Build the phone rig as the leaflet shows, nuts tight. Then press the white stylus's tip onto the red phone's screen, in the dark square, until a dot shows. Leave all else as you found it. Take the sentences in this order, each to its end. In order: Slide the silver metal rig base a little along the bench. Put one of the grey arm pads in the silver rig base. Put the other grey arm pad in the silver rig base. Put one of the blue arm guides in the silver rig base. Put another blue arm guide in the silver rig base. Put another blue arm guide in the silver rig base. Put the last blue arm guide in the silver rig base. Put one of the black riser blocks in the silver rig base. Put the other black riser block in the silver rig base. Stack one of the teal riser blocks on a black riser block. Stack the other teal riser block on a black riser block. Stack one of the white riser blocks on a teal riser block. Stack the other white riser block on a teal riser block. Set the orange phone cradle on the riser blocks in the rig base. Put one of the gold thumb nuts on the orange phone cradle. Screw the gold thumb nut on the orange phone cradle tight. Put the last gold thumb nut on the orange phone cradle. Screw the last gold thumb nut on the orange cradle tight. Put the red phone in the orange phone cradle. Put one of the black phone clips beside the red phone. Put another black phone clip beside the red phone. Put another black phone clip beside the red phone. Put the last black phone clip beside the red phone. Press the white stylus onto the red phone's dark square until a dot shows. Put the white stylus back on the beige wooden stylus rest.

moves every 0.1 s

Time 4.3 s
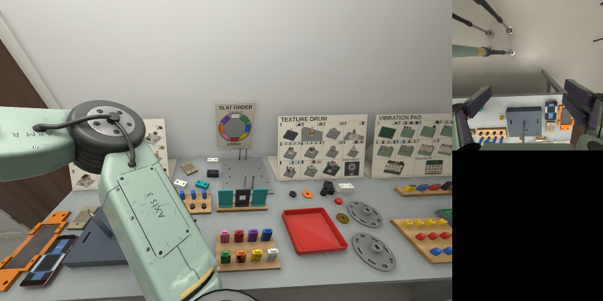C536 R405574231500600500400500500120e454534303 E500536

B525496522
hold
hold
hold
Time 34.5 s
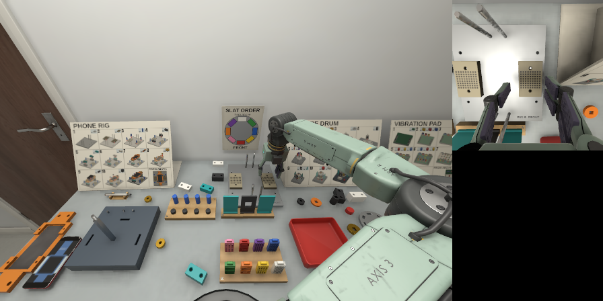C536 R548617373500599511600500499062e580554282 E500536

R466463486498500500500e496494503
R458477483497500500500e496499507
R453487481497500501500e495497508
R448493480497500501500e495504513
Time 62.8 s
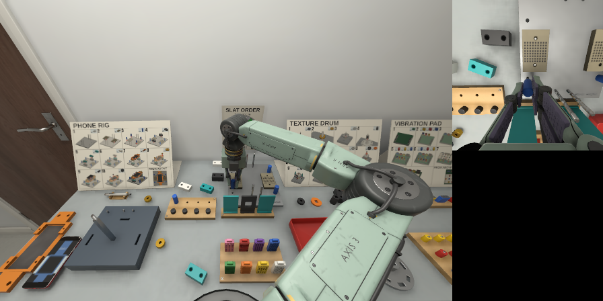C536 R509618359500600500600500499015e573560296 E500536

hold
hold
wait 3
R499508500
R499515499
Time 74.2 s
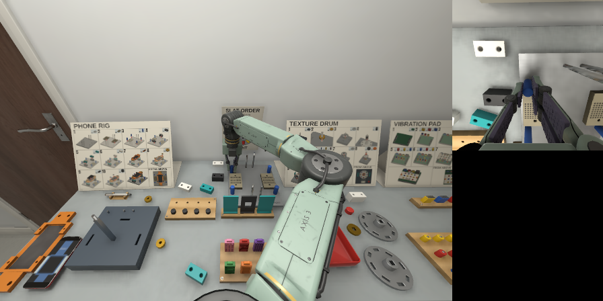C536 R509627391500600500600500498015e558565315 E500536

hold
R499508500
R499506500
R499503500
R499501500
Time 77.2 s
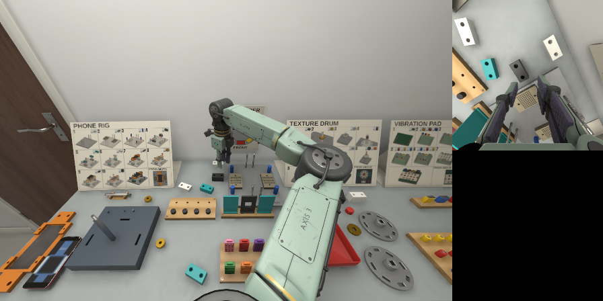C536 R497614384500600500548500588037e555562315 E500536

R487502493500463500500
R490506494500469500500
R494511497499481500500
R498514499
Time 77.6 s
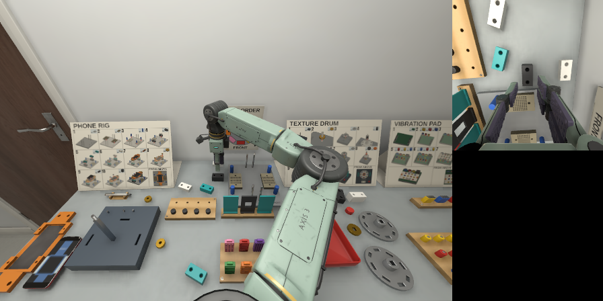C536 R493616382500600500507500600037e555564316 E500536

R500511499
hold
hold
hold
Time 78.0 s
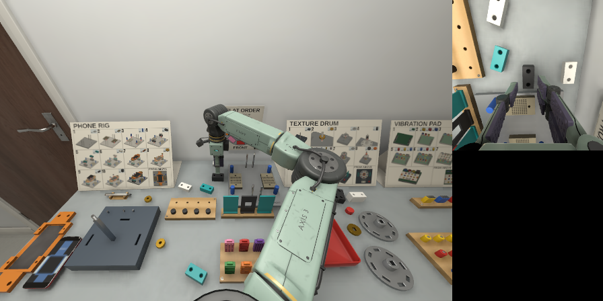C536 R493618382500600500506500600037e555565316 E500536

R500500501
hold
hold
hold
R499510500
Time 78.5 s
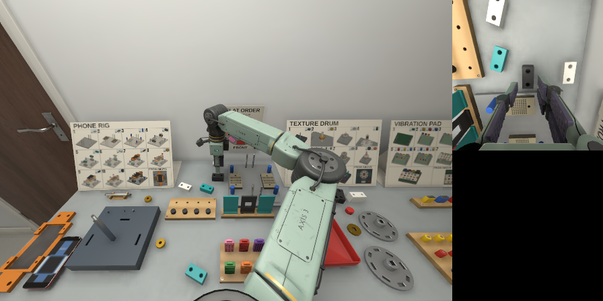C536 R493618382500600500506500600037e555565316 E500536

R497521501
R497528501
R498527501
R499523500
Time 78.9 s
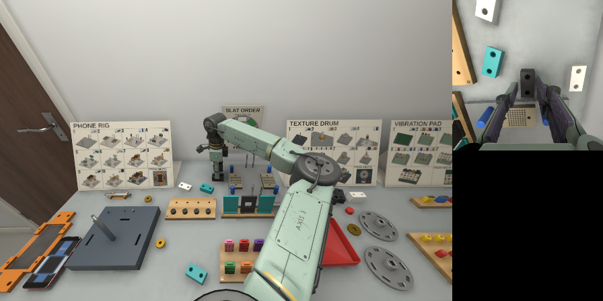C536 R492628382500600499506501600037e555570317 E500536

R500518500
R500511500
hold
hold
hold
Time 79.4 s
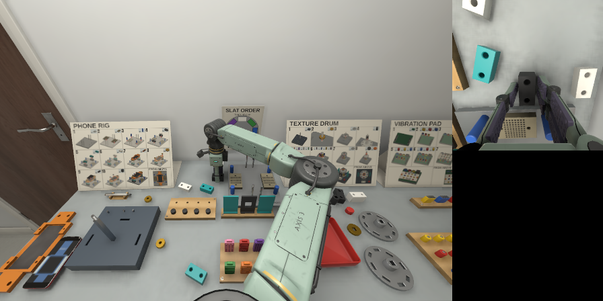C536 R492633382500600500506500600037e555572318 E500536

R500500500500500500482
hold
hold
hold
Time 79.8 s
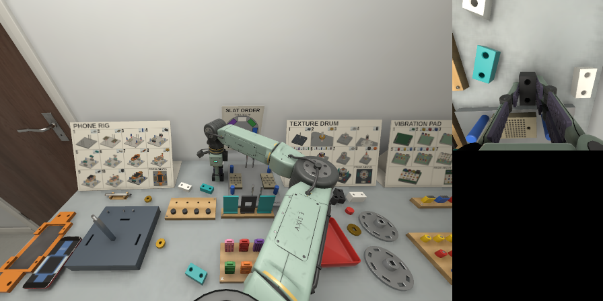C536 R492633382500600500506500600028e555572318 E500536

hold
hold
hold
hold
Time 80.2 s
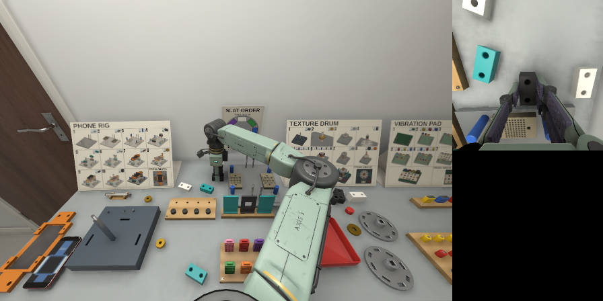C536 R492633382500600500506500600027e555572318 E500536

hold
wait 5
R500494500e501501499
R501484500
R504472502
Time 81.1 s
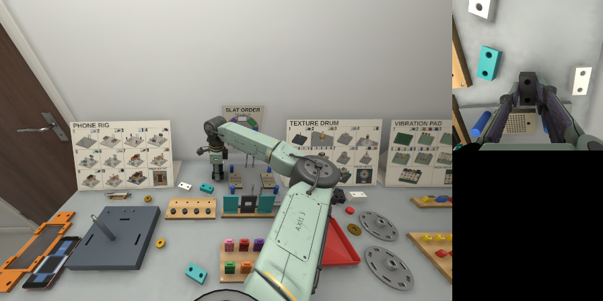C536 R492628382500600500506500600027e555572317 E500536

R510462504
R518458508500499500500
R528458512
R535462515500499500500
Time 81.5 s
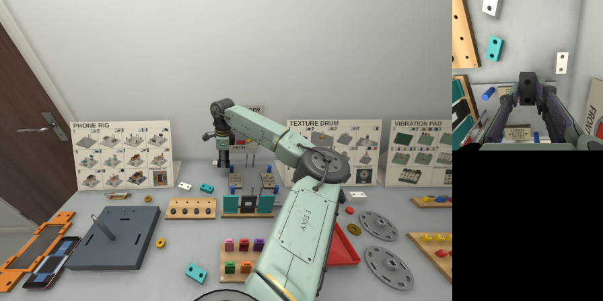C536 R501612386500600500505500600027e556564316 E500536

R540467517500499500500
R542471518500498500500
R543474518500498499500
R543475519
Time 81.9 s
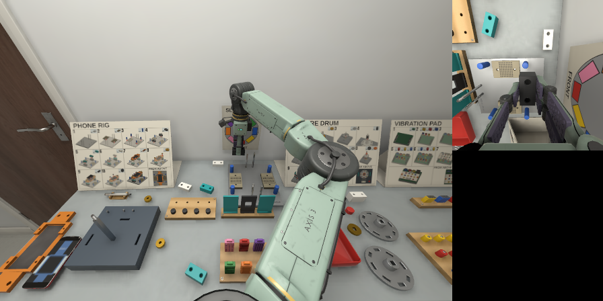C536 R518600393500600499503501600027e556559314 E500536

R543476518501498499500
R536483516
R529490513
R518500508
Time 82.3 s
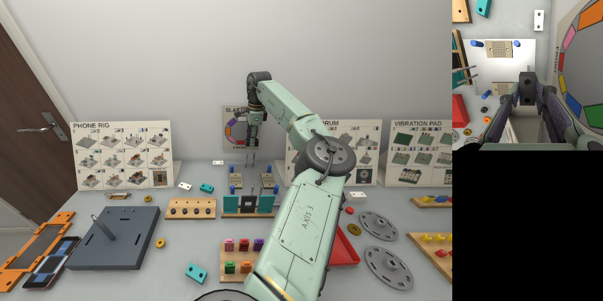C536 R532594399500600500501500600027e554556314 E500536

R509509504
R503512501500499500500
R500507500
R500501500500500500500
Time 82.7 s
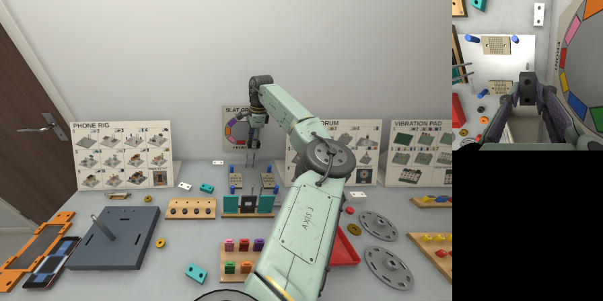C536 R534597400500600500500500600027e555558314 E500536

hold
hold
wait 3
R497509500
R494517500
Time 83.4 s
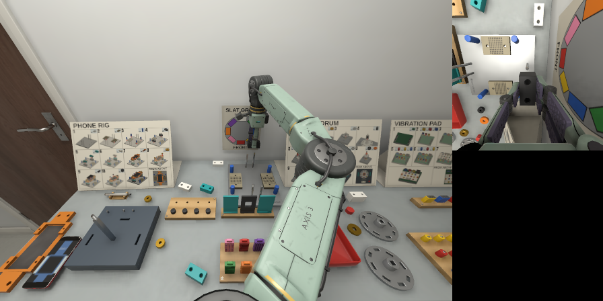C536 R533598400500600500500500600027e555558315 E500536

R494521499
R497518499
R499515500
R500513500
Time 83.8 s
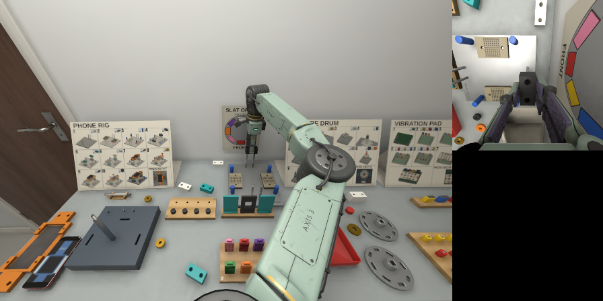C536 R532606400500600500500500600027e557562314 E500536

R500512500
R500513500
R500518500
R500525500
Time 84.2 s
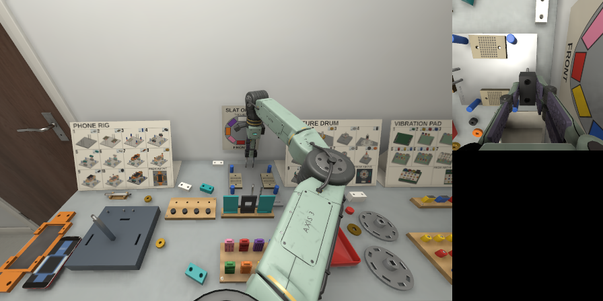C536 R532611400500600500500500600027e558565314 E500536

R500530500
R500531500
R500528500
R500525500
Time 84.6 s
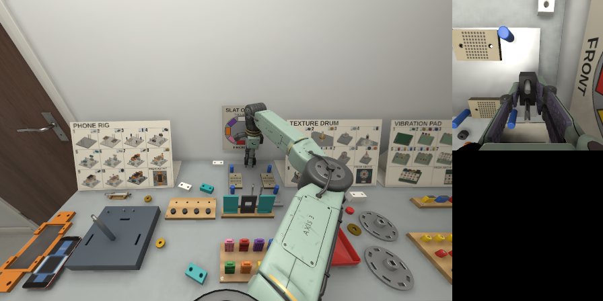C536 R532624399500600500501500600027e560571314 E500536

R500518500
R500513500
R500506500
hold
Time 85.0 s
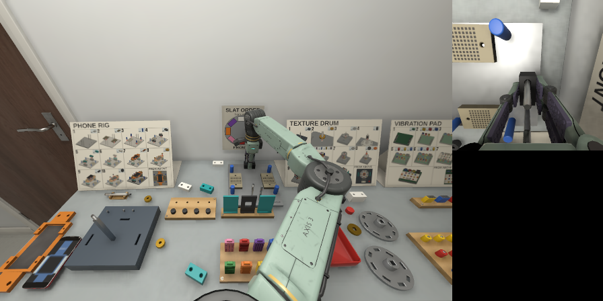C536 R532629400500600500500500600027e560573314 E500536

hold
R500502499500500500515
R500502499500500500509
R500501500
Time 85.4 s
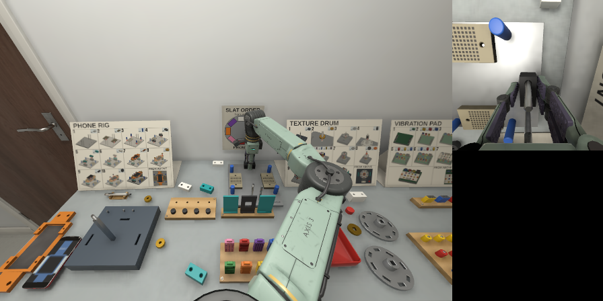C536 R532630399500600500500500600035e560573314 E500536

hold
hold
hold
R500490500
R500479500
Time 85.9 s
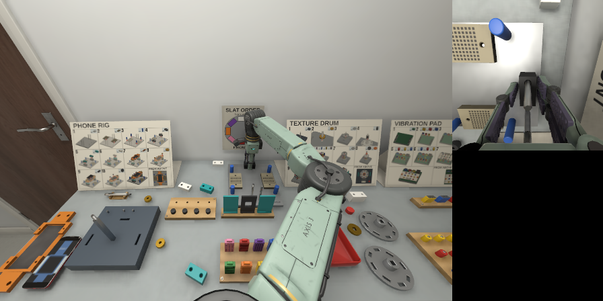C536 R532629399500600500500500600036e560573314 E500536

R500468500
R500460500
R500449500
R499440500
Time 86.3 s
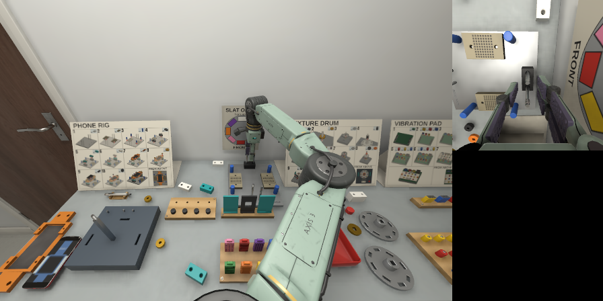C536 R532613399500600500500500600036e558565314 E500536

R499433500
R502433499500500500529
R510436496500501500500
R521443490499502500500
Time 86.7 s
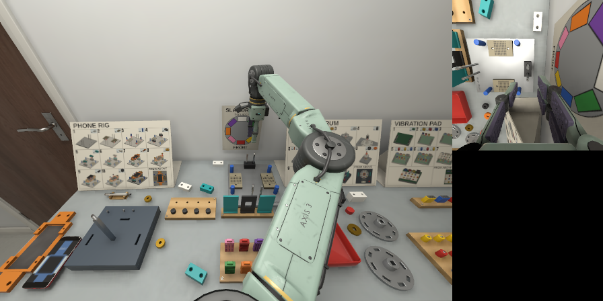C536 R532589399500600500500500600038e552552314 E500536

R537466481499504500500
R551494475500506500500
R560514471500507500500
R559523472500506500500
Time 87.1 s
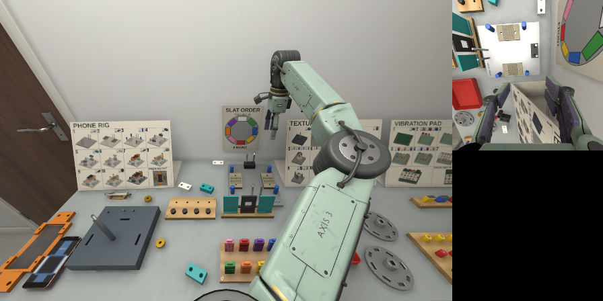C536 R552579389500600501508500600065e561549305 E500536

R556527473499506500500
R556528472499506500500
R556528472500506500500
R556528472500507500500
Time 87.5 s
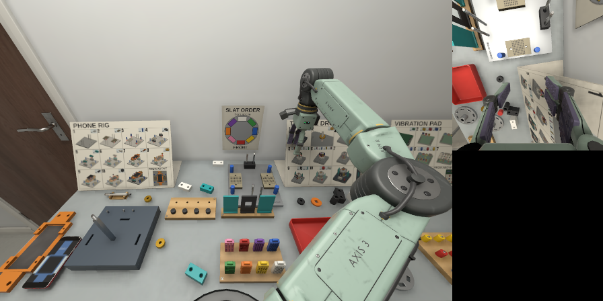C536 R574590378500600500516500599065e575555291 E500536

R556527473500507500500
R556527473499506500500
R556526472499506499500
R556526472500506499500
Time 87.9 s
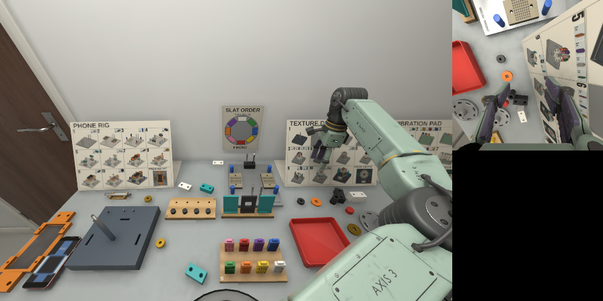C536 R594600368499600500524500597065e582560280 E500536

R554526473500506500500
R551526474500506500500
R541525480500504499500
R530523485500503499500
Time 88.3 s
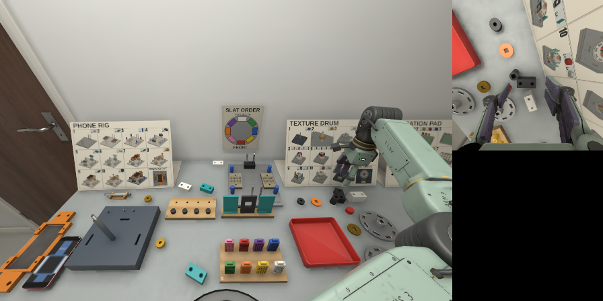C536 R618612356500600500533500594065e586566273 E500536

R515519493
R506517497
R500510501
hold
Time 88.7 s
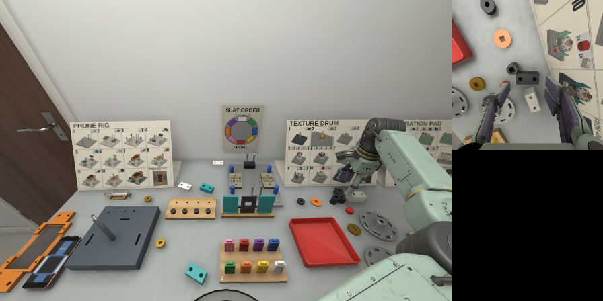C536 R622618355500600500534500594065e587569272 E500536

R500500500
hold
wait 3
R499510500
R499520500
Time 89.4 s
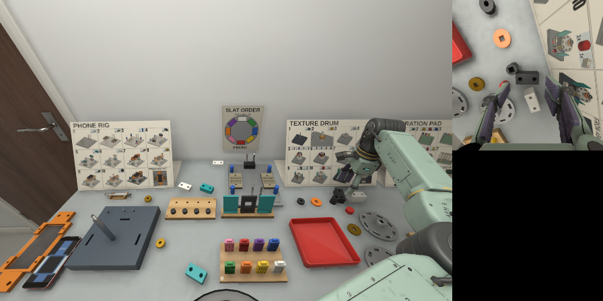C536 R622619355500600500534500594065e587570272 E500536

R499528500
R500527500500501500500e502516497
R500523499e502515497
R501518500
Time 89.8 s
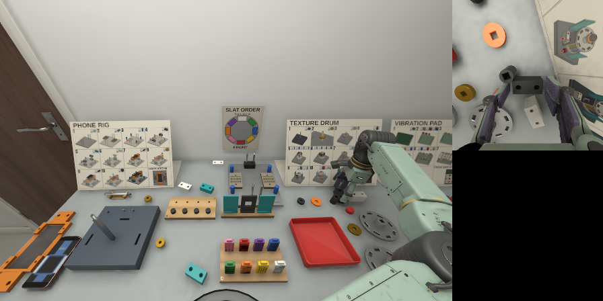C536 R621630354500600500535500594065e588576271 E500536

R500510500
hold
hold
hold
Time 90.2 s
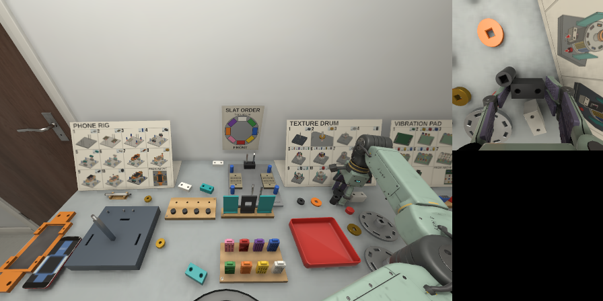C536 R621633354500600500535500594065e588577270 E500536

hold
R500500500500500500481
hold
hold
hold
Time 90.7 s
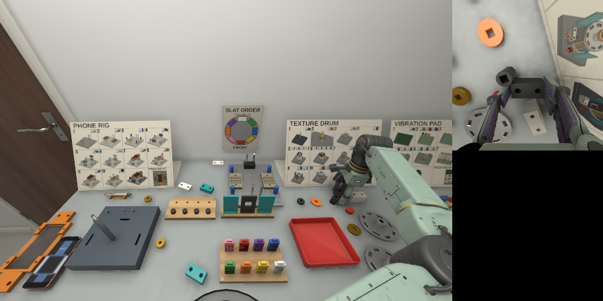C536 R622633354500600500535500594056e588577270 E500536

hold
hold
hold
hold
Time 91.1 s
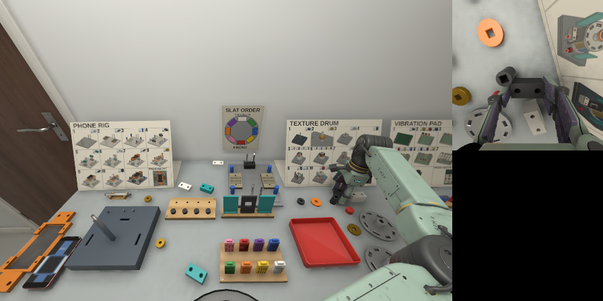C536 R621633354500600500535500594055e588577270 E500536

hold
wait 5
R500498500
R501489500
R500478500
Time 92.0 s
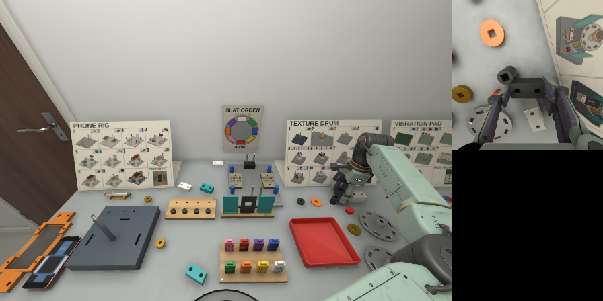C536 R622630354500600500535500594055e588576270 E500536

R496464500500501500500
R489457499500504500500
R471460498500511501500
R453471496500518501500
